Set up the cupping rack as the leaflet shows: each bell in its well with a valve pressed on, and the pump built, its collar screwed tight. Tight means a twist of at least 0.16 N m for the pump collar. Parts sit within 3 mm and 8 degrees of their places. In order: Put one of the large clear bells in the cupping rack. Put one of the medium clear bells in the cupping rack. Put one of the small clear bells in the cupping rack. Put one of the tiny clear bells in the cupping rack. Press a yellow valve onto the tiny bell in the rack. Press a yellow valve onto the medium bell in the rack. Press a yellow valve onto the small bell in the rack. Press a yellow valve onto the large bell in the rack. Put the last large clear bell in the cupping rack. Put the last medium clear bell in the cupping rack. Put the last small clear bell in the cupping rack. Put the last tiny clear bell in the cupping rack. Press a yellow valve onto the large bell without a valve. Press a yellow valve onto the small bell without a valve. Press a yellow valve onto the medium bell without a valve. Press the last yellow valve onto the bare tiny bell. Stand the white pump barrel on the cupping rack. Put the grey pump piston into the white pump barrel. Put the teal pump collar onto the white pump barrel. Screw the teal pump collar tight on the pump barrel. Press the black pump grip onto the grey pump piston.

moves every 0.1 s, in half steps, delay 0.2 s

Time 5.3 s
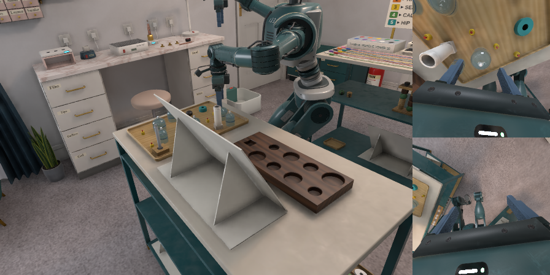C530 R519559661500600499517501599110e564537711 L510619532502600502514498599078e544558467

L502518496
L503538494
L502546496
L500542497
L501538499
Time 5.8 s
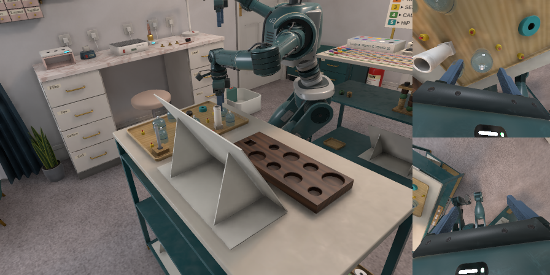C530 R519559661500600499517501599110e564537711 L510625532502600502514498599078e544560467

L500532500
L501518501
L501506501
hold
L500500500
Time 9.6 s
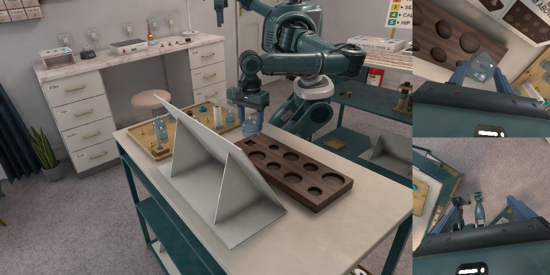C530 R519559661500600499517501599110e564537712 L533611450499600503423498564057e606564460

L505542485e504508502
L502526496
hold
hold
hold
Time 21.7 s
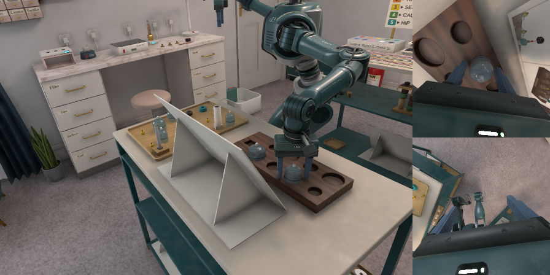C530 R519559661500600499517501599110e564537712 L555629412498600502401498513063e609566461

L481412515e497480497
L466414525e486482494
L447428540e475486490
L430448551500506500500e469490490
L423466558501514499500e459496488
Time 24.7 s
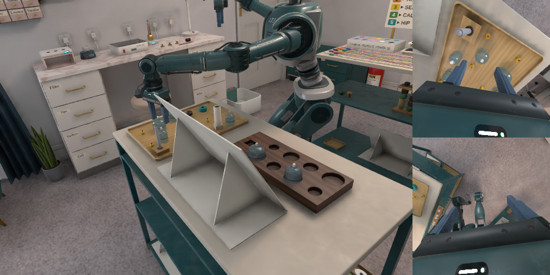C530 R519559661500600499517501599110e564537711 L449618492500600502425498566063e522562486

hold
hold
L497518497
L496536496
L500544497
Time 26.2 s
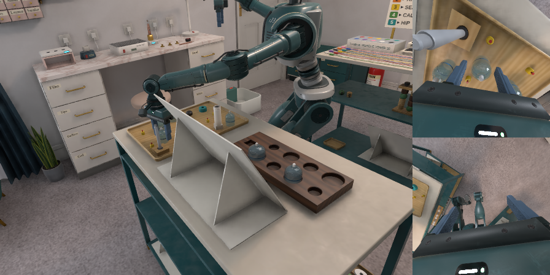C530 R519559661500600499517501599110e564537711 L449632492499600502425498566054e522568487

hold
hold
hold
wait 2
L500468497
L500434494
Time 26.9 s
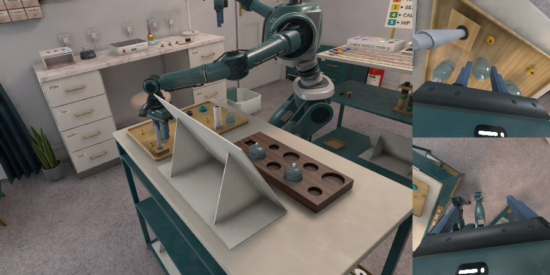C530 R519559661500600499517501599110e564537711 L449632492499600502425498566041e522568487

L506410492
L515404489
L526404481
L538410473
L551422464
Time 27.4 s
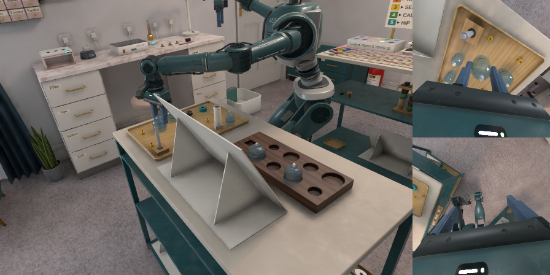C530 R519559661500600499517501599110e564537711 L452610489499600502425497566041e526559482

L563438456
L576458449501494499500
L584476447501488499500
L589492446500486497500
L589504446500486497500
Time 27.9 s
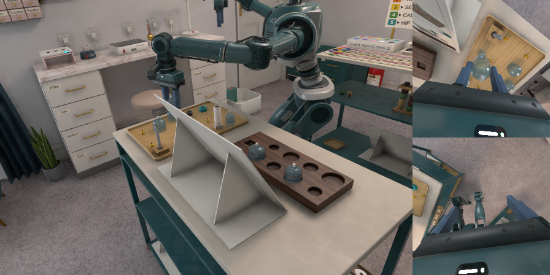C530 R519559661500600499517501599110e564537711 L470595477499600503422497563041e542555468

L587512444500488500500
L589514443500488500500
L589516443501490499500
L586518443501490499500
Re500500500 L586518443500490500500e584512488
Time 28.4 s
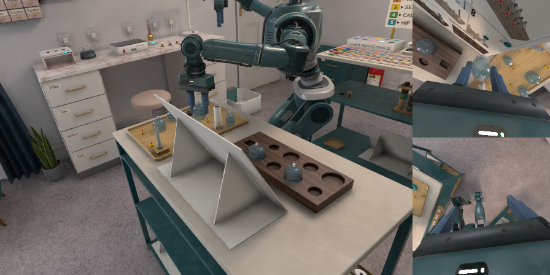C530 R519559661500600499517501599110e564537711 L494597461499600502415498553041e567558458

L586518443500490500500e582518495
L586516443500490500500
L585516441499490499500
L583516443499490499500
L583518443501490499500
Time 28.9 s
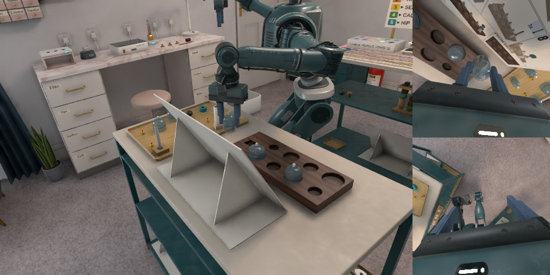C530 R519559661500600499517501599110e564537711 L518602446498600502411497545041e590561457

L584522444500490500500e563508513
L583528445500492500500e560512515
L570546455500494500500e549514515
L552562465
L529562479
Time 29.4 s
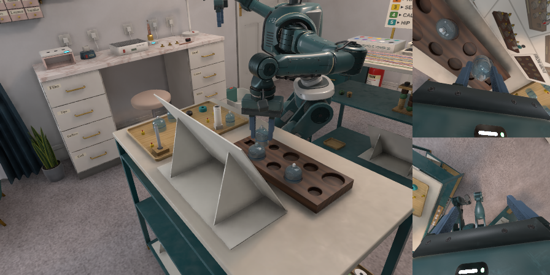C530 R519559661500600499517501599110e564537711 L540610431498600503407497538041e607563460

L512550492
L501528499
hold
L500500500
hold
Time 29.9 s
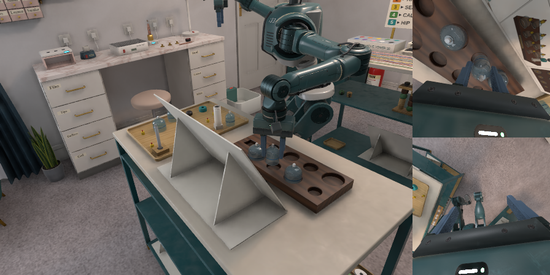C530 R519559661500600499517501599110e564537711 L544621428498600502407498537041e609564461

hold
L506504500
L510508499
L507510499
L503510500
L501512499
L501514499
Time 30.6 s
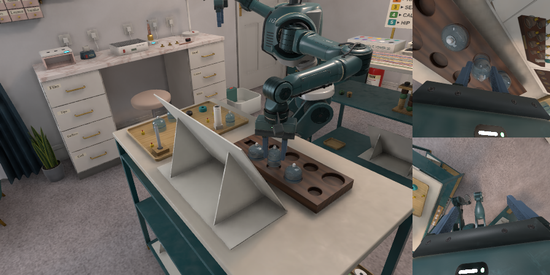C530 R519559661500600499517501599110e564537711 L545623428498600502407497537041e610564462

L500516500e497512500
L500518500
L500518500
L500518500
L500512500499500499500
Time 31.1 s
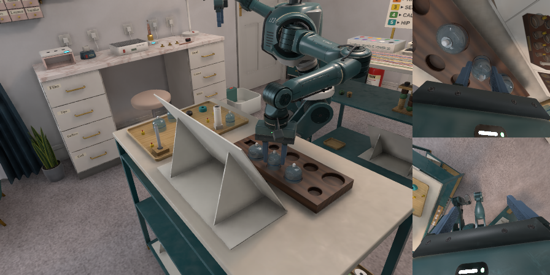C530 R519559661500600499517501599110e564537711 L545627428498600503407497537041e610566462

hold
hold
L501502499500500500515
L501504499500500500513
hold
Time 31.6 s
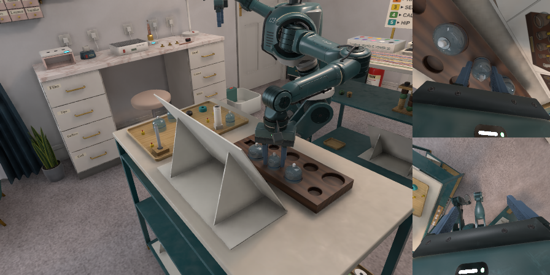C530 R519559661500600499517501599110e564537711 L545629428498600502407498537042e610566462

hold
hold
L500496500
L500488500
L499464501
L494436505
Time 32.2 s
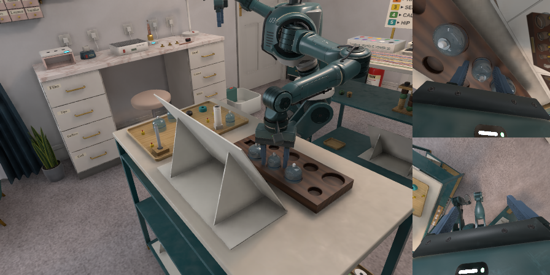C530 R519559661500600499517501599110e564537711 L545628428498600502407498537054e610566462

L484416512e490492495
L469410520
L449422533500504500500
L433440548501510499500
L420464557501518499500
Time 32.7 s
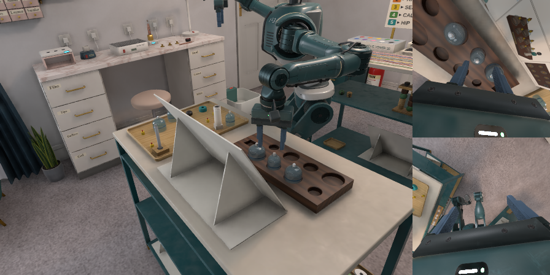C530 R519559661500600499517501599110e564537711 L540609431498600502407498538054e606562460

L411482560500522500500e433496486
L411494563500522500500e427500488
L412500564500520500500e427494491
L410502564500522500500e421492497
L408502563501522501500
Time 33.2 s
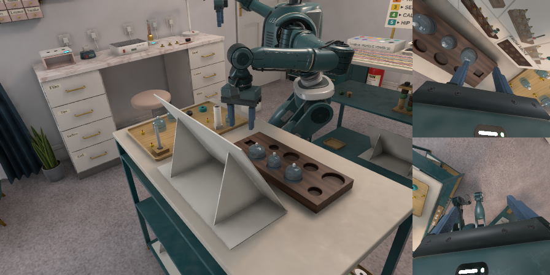C530 R519559661500600499517501599110e564537711 L518602447499600502415498553054e588560457

L410502564501520501500
L414504563500520500500
L410504561499520501500
L408506560499520501500
L407508558500520500500
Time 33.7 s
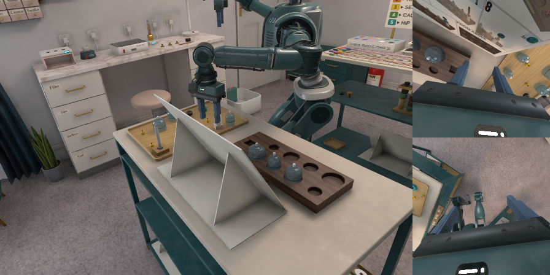C530 R519559661500600499517501599110e564537711 L493603465500600503428498569054e564558459

L407514558501520501500
L420538555501514501500
L440560544499508501500e442506532
L464566525
L483560511
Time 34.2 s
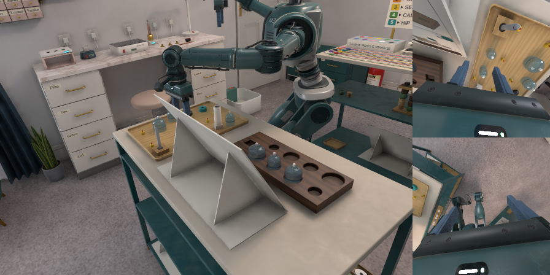C530 R519559661500600499517501599110e564537712 L470609480501600503440498580054e541558469

L494538503
hold
L501500499
hold
hold
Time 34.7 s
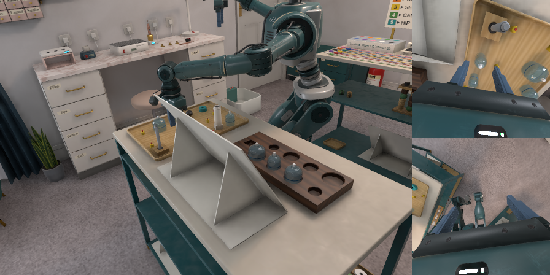C530 R519559661500600499517501599110e564537712 L466619483500600502440498580054e539560470

hold
L501516501
L504534502
L504542502
L501542501
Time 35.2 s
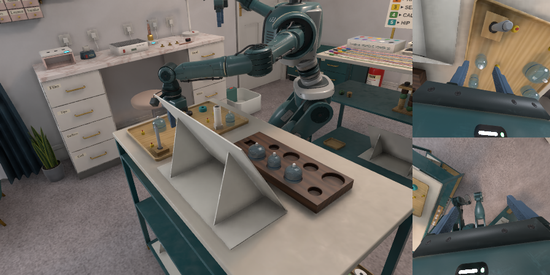C530 R519559661500600499517501599110e564537712 L467623483500600502440498580054e539561470

L501538501
L503532500
L501518499
L500506500
hold
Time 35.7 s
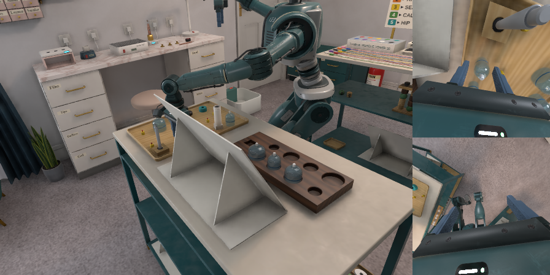C530 R519559661500600499517501599110e564537712 L467632483500600502440498580054e538564471

hold
L500500500500500500468
hold
hold
hold
hold
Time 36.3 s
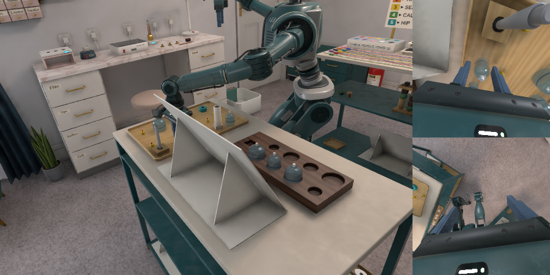C530 R519559661500600499517501599110e564537712 L467632483500600502440498580038e538564471

hold
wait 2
L500470497
L500436494
L505414490
L515406484
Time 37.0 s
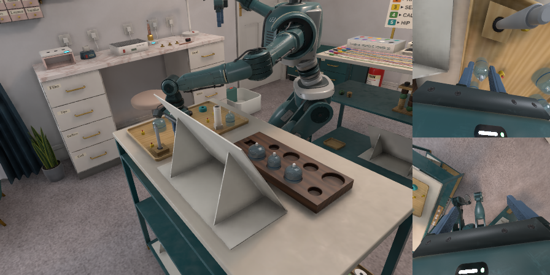C530 R518559661500600499517501599110e564537712 L467628483500600502440498580033e539562470

L528406471
L540416463
L554430456501494499500
L563448450501486499500
L565466446500476500500
